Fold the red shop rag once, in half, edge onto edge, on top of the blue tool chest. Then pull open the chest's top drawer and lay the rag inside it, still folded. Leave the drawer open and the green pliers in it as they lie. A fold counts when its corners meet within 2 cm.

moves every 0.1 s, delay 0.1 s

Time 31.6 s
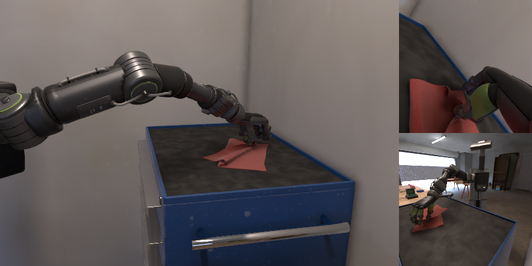C514 R551577517528594518579466551033t516525614i525573614m507576615r489576612l473574599e468523437

R515499511
R514497510
R511492507
R507484505
R503476502
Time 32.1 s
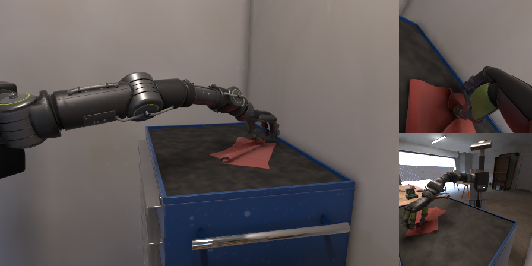C514 R557575521528594518579466551033t516525614i525573614m507576615r489576612l473574599e467534446

R500474500
R499481499
hold
hold
R498499500
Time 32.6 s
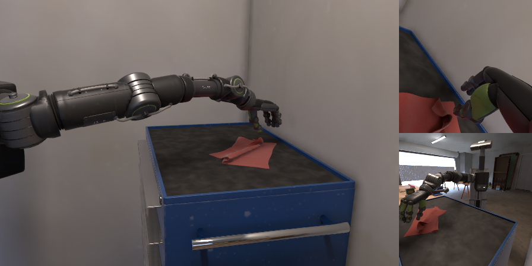C514 R558568521529594518579466551033t516525614i525573614m507576615r489576612l473574599e466533448

hold
hold
hold
R494499486498498503500t500496500i500506500m500503500r500503500l499506499
R488500472496496506500t500491500i500512500m500509500r500509500l499508498
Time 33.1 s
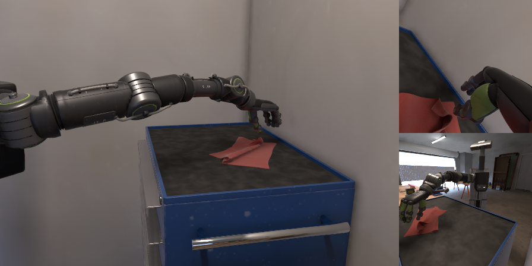C514 R557568520527595518579467552035t516524614i525574614m507577615r489577612l473575599e467531445

R484499460494494508500t500486500i500516499m500514500r500514500l499512497
R481500455493493509500t500485500i500515498m500514500r500512500l499514496
R479501453492493510500r500509499
R478501453492493510500l499508497e505496451
R479501455492493510500e503502457
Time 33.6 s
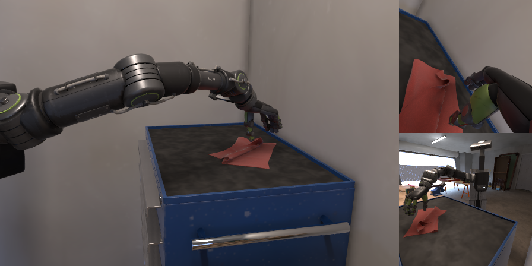C514 R549569499512599509577485562069t516508614i525592612m507593615r489592611l471590595e471522421

R482502459493493509500r500501500e501505464
R485505466494495508500e500505474
R489510476495496506500e500507482
R493515485
R496518492498499502500
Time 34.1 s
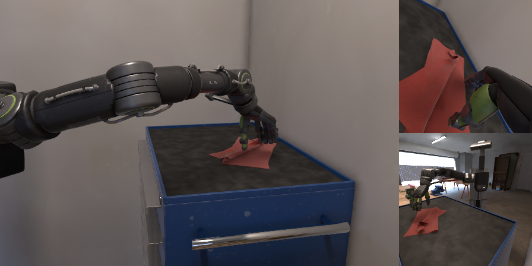C514 R542573484501600501572499569070t516507614i525593612m507593615r489594611l471591594e471525408

R497518496
R497517499
R498513499
hold
R499501500
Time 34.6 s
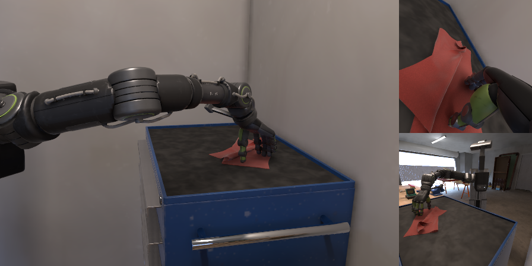C514 R542581482500600500572500569070t516507614i525593612m507593615r489594611l471591594e472527407

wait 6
Rm500500499
hold
hold
hold
Rm500500501
R499500500499499500500
R499502500
R498503500t500501500i500499500m500499500r500497500l501498501
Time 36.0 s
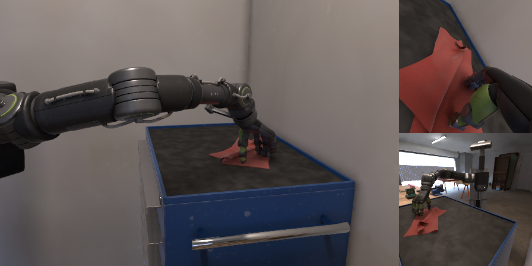C514 R542581483500600500572500570070t516507614i525593612m507593614r489594611l471591594e472527408

R497503497500497501500t501506500i500497501m500498500r500494500l501496502
R493503489500491501500t501510500i500495501m500497500
R490503481499485501500
R487503476499481501500t500505500i500497501m500495500r500496500l500497501
R487503474500479501500i500497501m500494500r500494500l500495502
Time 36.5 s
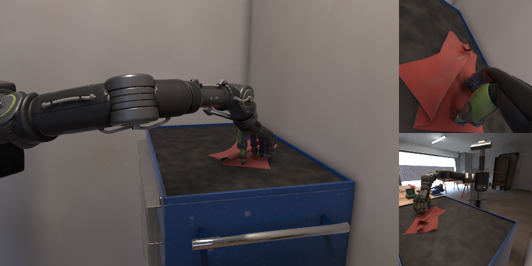C514 R539581477500600499558501581057t517517614i525588613m506591614r489587611l472587596e471530401

R487503475500479500500m500494500r500494500l500495502
R487502475499480500500i500497500m500495500r500495500l500495501
R487502476499480501500m500496500
R489502480499483501500t499498500r500497500
R493502488
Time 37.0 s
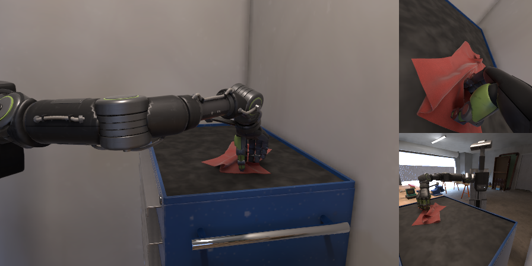C514 R533581465500600499528501596051t517517614i525584613m506585614r489580611l472580598e469537392

Rl500499501
hold
Rt500498500
hold
R498502499500505501500t500497500i500502500m500501500r500503501l500503499
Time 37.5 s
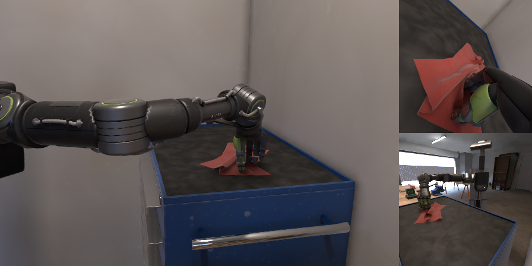C514 R533581464500600499526501597052t516515614i525584613m506584614r489579611l472579598e469538392

R498502498500512501500t500493500i500507499m500506500r500510501l500508498
R498502497499518500500t500490500i500510499m500510501r500512500l500512496
R498502496499519500500t500491500i500509499m500510501r500513499
R499502497500519500500m500508500l500507497
R499503497500519501500m500505500
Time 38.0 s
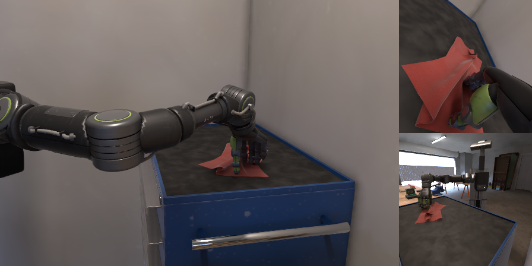C514 R532581463500600500550500586073t516505614i525594612m507596615r489594611l472591594e467545387

R498502494499519501500r500502500
R495502490499517501500t500503500i500502500r500497500l500499501
R494502487499512500500t501510500i500499500m499496500l500498501
R493502486t501519499i500494501m499492500
R495502489t501521498i500491502m500490500r500498500l500498501
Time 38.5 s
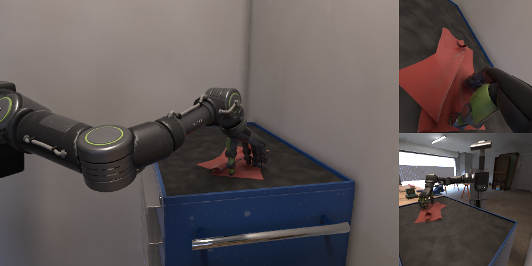C514 R530581459500600500569500572064t517513614i525591612m506596614r489592611l472591594e463551383

Rt500513498i500494501m500491500r500494500l500495502
Rt500505499i500496500m500491500r500491500l500492503
Rt500499500i500497500m500492500r500491500l500492503
Rt500496501i500499500
Rt499496501i500501500r500497500
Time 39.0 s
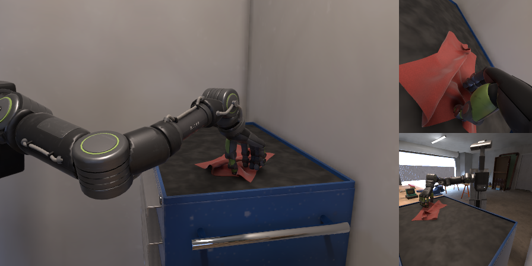C514 R530581457500600500569500573044t517524612i525584613m507586614r489582611l472582597e463553382

Rt499496501r500498500
Rr500498500l500499500
hold
Rt500497500
hold
Rt500497500i500501500m500499500l501499500
Rt500492501i500506499m500505501r500507501l500504499
Rt500483501i500512498m500512501r500516500l500510497
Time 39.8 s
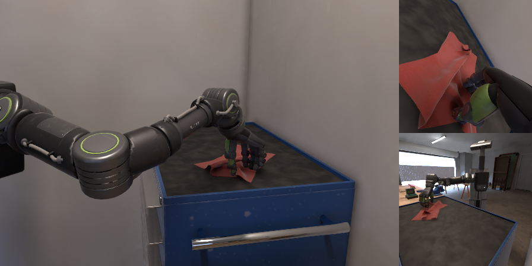C514 R530581457500600500569500573051t516518613i525586613m507585614r489581612l472581597e463552382

Rt500480500i500514497m500514500r500518499l499515494
Rt500483499m500515499r500515498l499512495
Rt500491499m500513498l499508496
Rm500510499
hold
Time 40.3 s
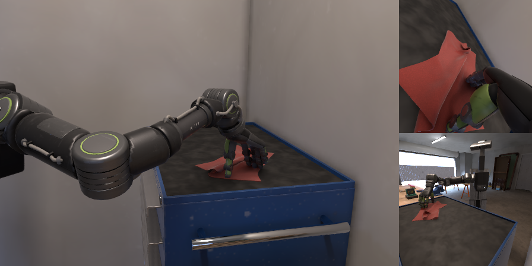C514 R530581457500600500569500572084t516498613i525599610m507605614r489601610l471597591e463553382

hold
Rm499500500
R499500500m500499500
Rm500498500
hold
R499500501m500497501
hold
Rm500497501
R499500500m500497501
hold
Rt501500500m500497500
Rm500497500
Rm500497500
Rt500502500i500499500m500496500r500499500l500499500
R499485501500501500500t500507500i500494502m500492500r500493501l501496502
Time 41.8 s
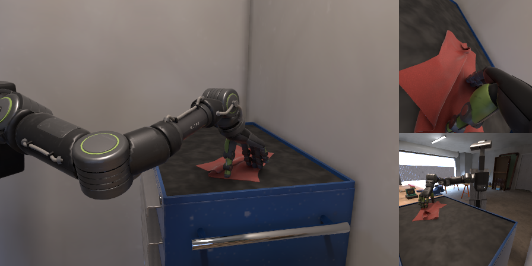C514 R530581457500600500569500572084t517498613i525599610m506602614r489600610l470598591e463553382

R500465503t500513500i500489503m500488500r500489501l501492504
R501459511502505497500t499512500i500488502m500487500r500491499
R502471521503511493500t499512500i500488502m500487500r500494498
R503485529504514491500t500511500i500490501m500487500r500494499l501493503
R504492531504515490500t500510500i500492501m500488500r500490500l501491503
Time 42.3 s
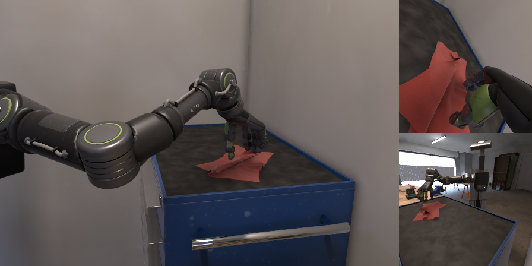C514 R531568462505600502576495565055t516513613i525583614m506585614r489586611l471589595e466546385

R504494531505515490500t500509500i500491500m500495500r500488500l500491503
R504495531505516490500t500509500i500497500m500496500r500495500l500490502
R504496530505516490500t500503500i500497500m500497500r500495500l500496501
R504498531504516490500t500504500l500497501
R504501530504515490500t501508498i500496500l500498500
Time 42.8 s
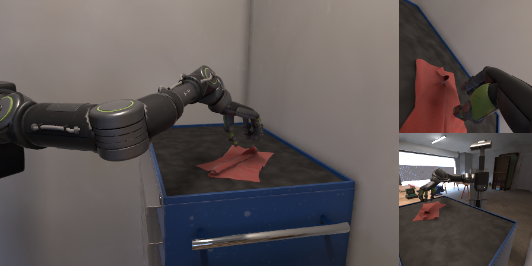C514 R534566478523597505588477542033t516524614i525573614m506575614r489575611l472577598e470535394

R504502531505515490500t500501500i501500500m500500501l501500500
R504504530505515490500t499500500i500501500r500501500l500499500
R504504531505516490500t500498501i500502500m500499500r500501500l500499500
R504505530505516490500
R504504530505515490500l500499500
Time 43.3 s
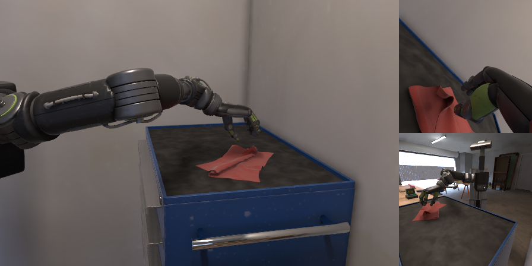C514 R538568493540592504590460515030t516527613i525572614m506574615r489574611l472575599e472524414

R502502522503510493500r500499500
hold
R498499501501501499500
hold
hold
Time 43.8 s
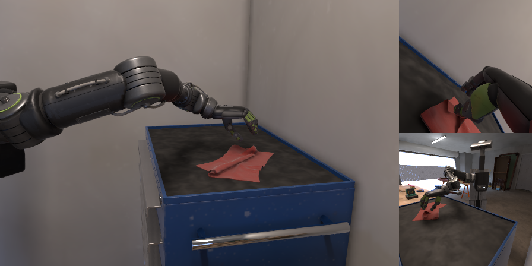C514 R539569500547588502588452503029t517527614i525571614m506573614r489573611l472574599e471523424

R502507498500500502500
R505515496499500503500
R506519495499500503500
R505517497500500502500
R504512499
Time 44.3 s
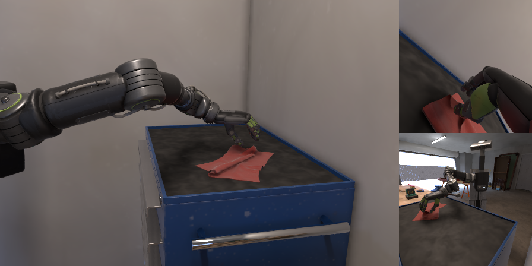C514 R541575498544590501590456503029t517527614i525571614m506573614r489573611l472574599e472525424

R505506500500500501500
R506500500
R508495500500500502500
R509491500500500504500
R509489500500500506500
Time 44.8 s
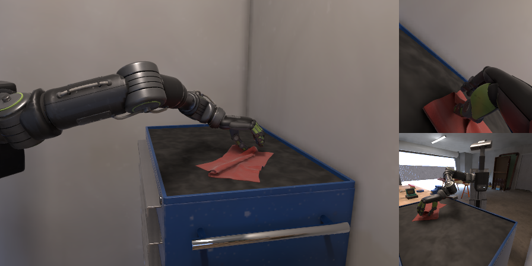C514 R545576498542591502591458503029t517527614i525571614m506573614r489573611l472574599e472525426

R510490500499500509500
R511492500500500511500
R509498500500500511500
R506504500500500511500
R502510500499500512500
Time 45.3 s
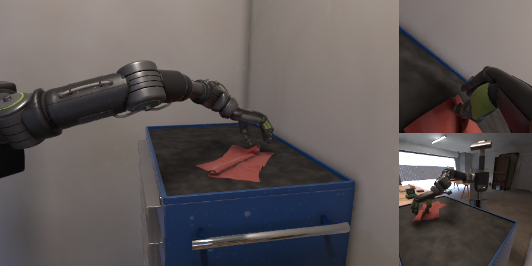C514 R550574499526597501597474503029t517527614i525571614m506573614r489573611l472574599e471526430

R500511500500500512500
R498507500500500508500
R498502500
hold
R499499499500500500500
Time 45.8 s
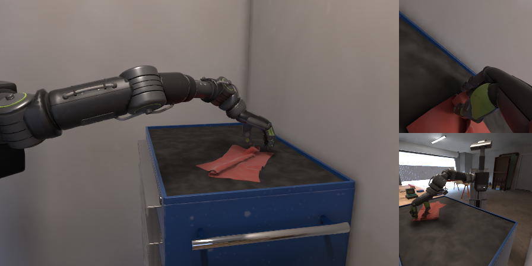C514 R550578499512599500599488503029t517527614i525571614m506573614r489573611l472574599e471528434

R499499500
hold
hold
hold
R500501500500500505500
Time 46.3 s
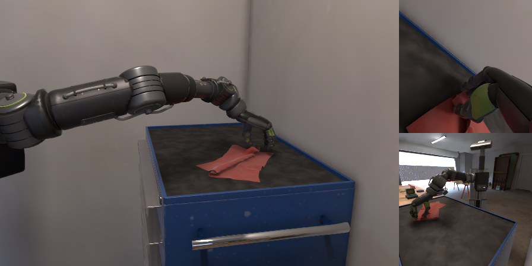C514 R550578499512599500599488503029t517527614i525571614m506573614r489573611l472574599e471528434

R501503501500500510500
R501503502500500509500
hold
hold
hold
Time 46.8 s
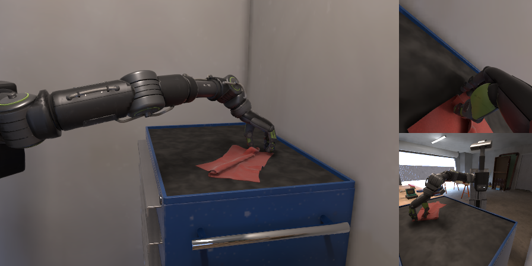C514 R550580500502600500600498503029t517527614i525571614m506573614r489573611l472574599e469531440

hold
hold
Rt500504500i500496500m500497500r500497500l500502500
Rt500506500i500494500m500495500r500495500l500500501
Rt500506500m500495500r500495500
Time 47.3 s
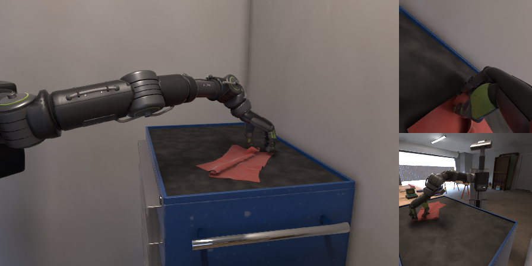C514 R550580499502600500600498503024t517529614i525568614m506571614r489571611l472576599e469531439

Rt500506500i500495499m500495500r500494500l500496500
Rt500506500i500495499m500495500r500494500l500494500
Rt500506500i501495499m500495500r500494500l500494500
Rt500506500i501495499m500495500r500494500l500495500
Rt500507500i500496499m500495500r500494500l500494500
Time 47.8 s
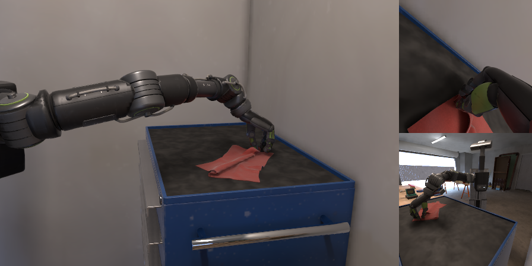C514 R550580499502600500600498503007t517538614i525558612m506563614r489562612l473564599e469531439

Rt500506500i500495499m500495500r500494500l499495500
Rt500506499i500495499m500494500r500494500l499495500
Rt500507498m500494500r500494499l500495499
Rt500508498m500494500r500494499l500495499
Rt500503499m500494499l500496499
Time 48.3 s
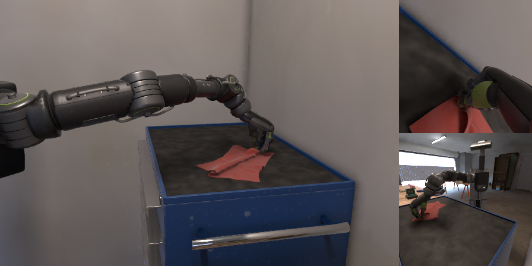C514 R550580499502600500600498503000t516542614i525553610m506556615r489553611l472556598e469531439

Rt501506498i499497499m500498499
Rt502513496i499495498m500497498l500498500
Rt503518493i498494497m500496497
Rt503519493i498493497
hold
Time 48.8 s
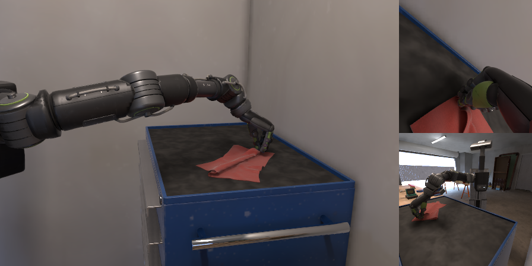C514 R550580499502600500600498503000t516543613i526553610m507557615r489551611l472553598e469531439

hold
Rt502517494
hold
R498498499
hold
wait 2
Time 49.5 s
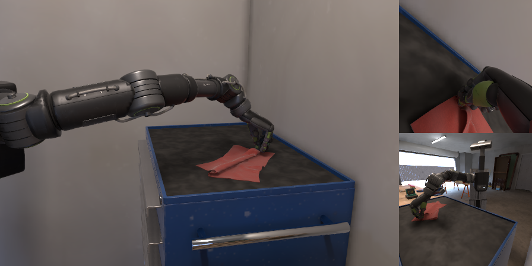C514 R550579499502600500600498503000t516544613i526553610m507557615r489551611l472553598e470530439

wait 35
R497492500
R496486501
R496483501
R496484501
R497489500
hold
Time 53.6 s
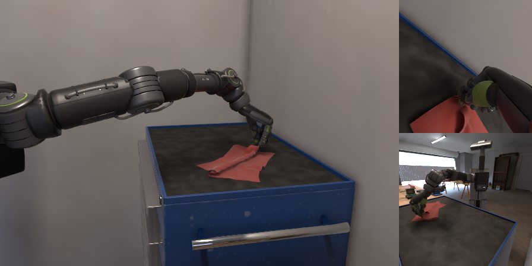C514 R549573500502600501600498503000t516544613i526553610m507557615r489551611l472553598e469528439

hold
hold
hold
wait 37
R492487503
R485475505
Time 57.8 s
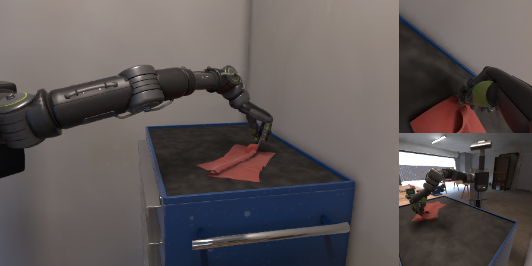C514 R548572500502600500600498503000t516544613i526553610m507557615r489551611l472553598e469527439

R481469507e498488495
R481471506e499491497
R482474507e497491499
R484476507
R484478506
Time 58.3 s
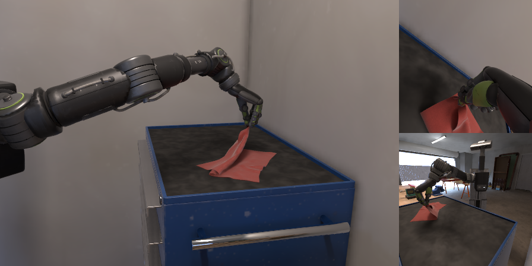C514 R540559504502600501600498503000t516544613i526553610m507557615r489551611l472553598e468521437

R486480505
R490488503
hold
R498499500
hold
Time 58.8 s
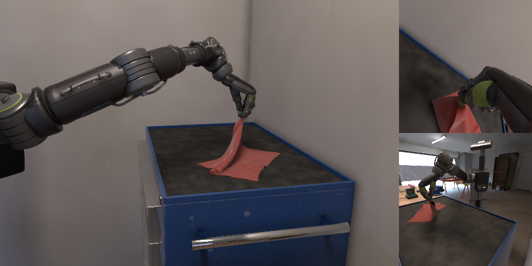C514 R537554505502600500600498503000t516544613i526553610m507557615r489551611l472553598e467519437

hold
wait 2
R511499497500500499500
R523499494500501497500
R529501492500501495500
R526504491499501495500
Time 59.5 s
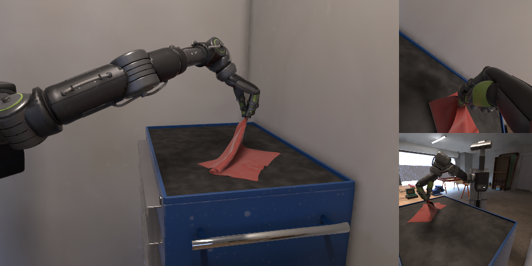C514 R542554504504600500600496503000t516544613i526553610m507557615r489551611l472553598e466521441

R522507490500502494500
R518511490500502493500
R515516491500502493500
R512519493500501493500
R509519494500501494500
